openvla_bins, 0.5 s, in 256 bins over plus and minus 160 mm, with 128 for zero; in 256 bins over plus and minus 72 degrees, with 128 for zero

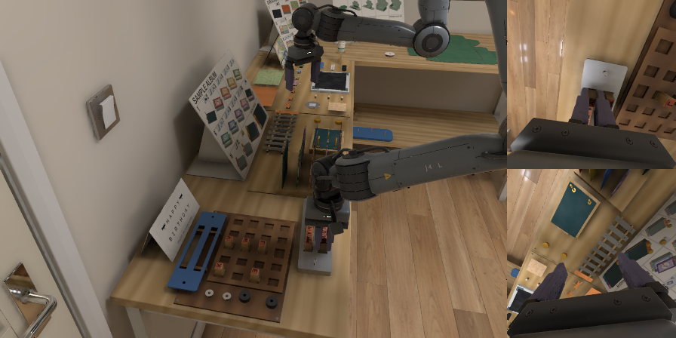R 160 -286 1296, 2 81 58, -83 33 -44, 94. L 166 176 934, 2 81 58, -99 -8 14, 15. Base. Camera 735, -2 -81 -58

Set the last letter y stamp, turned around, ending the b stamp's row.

128 128 128 128 128 128 255 128 132 132 128 128 128 0 128 128 128
